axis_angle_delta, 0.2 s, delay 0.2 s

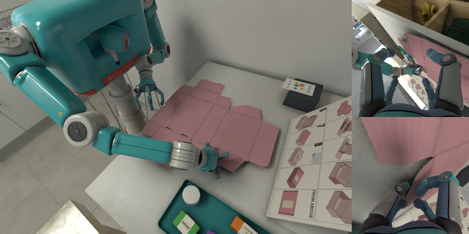R 630 -77 13, 28 54 -80, 63 52 57, 6, tips 0 0 123, 19 0 91, 0 19 91, -19 0 91. L 274 -30 86, 64 -63 -44, -36 26 -90, 86, tips 0 50 124, 49 0 123, 0 -49 123, -49 0 123. Base. Camera 720 -349 605, -45 47 -76, 80 59 -11

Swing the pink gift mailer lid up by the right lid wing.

right position: 0.0 0.0 0.0; gripper: 0.6; thumb: 0.0 0.1 0.0; index: 0.0 0.0 0.0; middle: 0.0 0.0 0.0; ring: 0.0 0.0 0.0
left position: 3.8 2.4 0.1; rotation: -0.18 0.72 0.67 14.8; gripper: 8.6; thumb: 0.0 0.0 0.0; ring: 0.0 0.0 0.0
